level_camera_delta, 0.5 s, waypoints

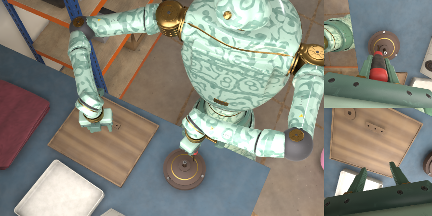R -275 1356 579, 0 100 0, 100 0 6, 58. L 65 1325 489, 0 100 0, -65 0 -76, 29. Base. Camera 1545, -3 90 44, 100 4 0

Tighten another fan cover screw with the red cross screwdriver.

R499499500500500500500 L470505545500386501490 B500500500
